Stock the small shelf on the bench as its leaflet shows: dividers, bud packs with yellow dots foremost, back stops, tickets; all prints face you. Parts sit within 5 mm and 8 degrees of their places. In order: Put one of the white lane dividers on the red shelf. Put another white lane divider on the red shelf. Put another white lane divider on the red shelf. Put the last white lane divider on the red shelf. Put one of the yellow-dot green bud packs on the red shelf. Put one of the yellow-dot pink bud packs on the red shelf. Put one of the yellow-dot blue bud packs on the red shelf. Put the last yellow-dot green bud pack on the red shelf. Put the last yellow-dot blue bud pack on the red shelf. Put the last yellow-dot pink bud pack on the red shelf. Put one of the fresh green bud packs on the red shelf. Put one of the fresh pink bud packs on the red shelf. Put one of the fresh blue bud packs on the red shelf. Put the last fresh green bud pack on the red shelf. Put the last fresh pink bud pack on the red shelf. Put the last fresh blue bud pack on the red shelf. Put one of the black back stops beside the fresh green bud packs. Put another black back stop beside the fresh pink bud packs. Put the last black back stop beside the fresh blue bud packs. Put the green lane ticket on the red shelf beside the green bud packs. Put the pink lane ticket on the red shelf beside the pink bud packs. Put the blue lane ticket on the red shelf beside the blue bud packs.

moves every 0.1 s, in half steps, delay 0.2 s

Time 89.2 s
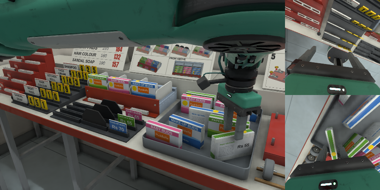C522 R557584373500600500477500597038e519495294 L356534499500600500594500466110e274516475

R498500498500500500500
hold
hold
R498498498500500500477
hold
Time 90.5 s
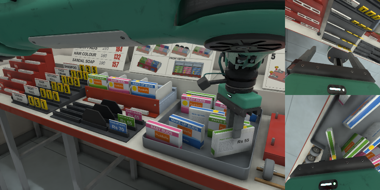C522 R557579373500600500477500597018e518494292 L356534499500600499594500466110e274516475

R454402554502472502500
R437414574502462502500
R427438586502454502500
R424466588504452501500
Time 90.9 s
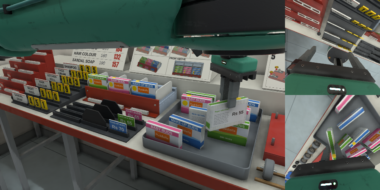C522 R550558381499600501463499593018e519495294 L356534498500600500594500466110e274516475

R424488588505454503500
R424496588505454503500
R424498588503454504500
R423498586503454504500
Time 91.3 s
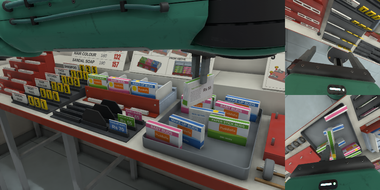C522 R534552400497600503434496575018e526499307 L356534499500600500594500466110e274516475

R423498586503452504500
R423498586503452504500
R423496586503454504500e516516605
R423496586503454504500
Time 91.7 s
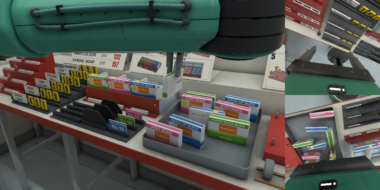C522 R518552419493600503412493547018e531504327 L356534499500600500594500466110e274516475

R426496588502454502500
R426498588503454504500
R423498586501454504500
R423496584501454504500
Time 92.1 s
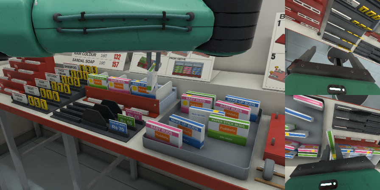C522 R503552438490600501402490515018e532507350 L356534499500600500594500466110e274516475

R425496584501454504500
R427496586501454504500
R425498586501452504500
R425498584501454504500
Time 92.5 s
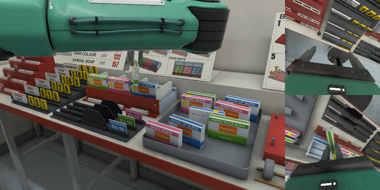C522 R487552456487599497403487481018e527510375 L356534499500600500594500466110e274516475

R425498584500454502500e446496608
R425498584500454502500
R427496584498454502500
R427498584499454504500
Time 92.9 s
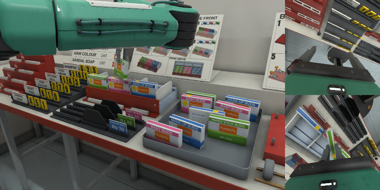C522 R471552475487599491416484449018e516509398 L355534499500600500594500466110e274516475

R432496579499456504500
R440496569500462502500
R454498554500470500500
R470498534500480500500
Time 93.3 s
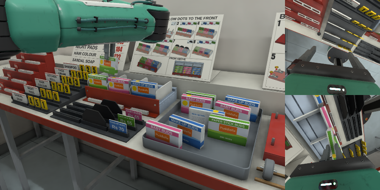C522 R456551493487598485437480425018e499508417 L355534499500600499594500466110e274516475

R485506517500488500500
R497522507
R502534500
R502532498
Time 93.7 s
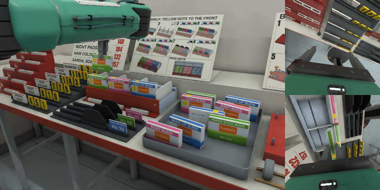C522 R450553500490598483448480417018e492508423 L355534499500600499594500466110e274516474

R499520496
R499508496
hold
hold
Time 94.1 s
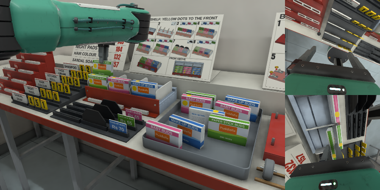C522 R450559500490598483448480417018e492510422 L355534499500600499594500466110e274516474

hold
hold
R502498498
R504498497
R503498495
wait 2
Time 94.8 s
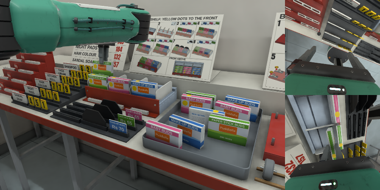C522 R451559500490598483448480417018e493510422 L355534499500600499594500466110e274516474

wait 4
R499506496
R499518496
R499534496
R499544496
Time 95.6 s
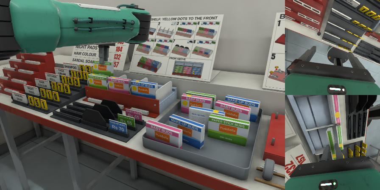C522 R451560499490598483448480417018e493511422 L355534499500600499594500466110e274516474

R499544494
R498532492
R498522492
R499516494
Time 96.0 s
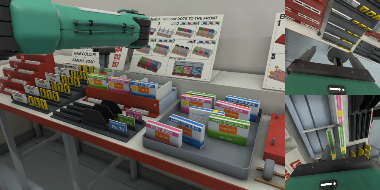C522 R450569499490598483448480417018e493516421 L355534499500600499594500466110e274516474

R499510496
R499508496
hold
hold
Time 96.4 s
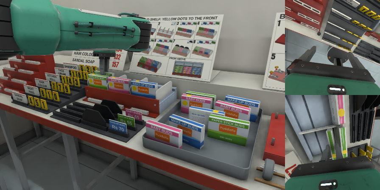C522 R450572498490598483448480417018e493517421 L355534499500600499594500466110e274516474

hold
R500498498500500500515
R500498498500500500509
hold
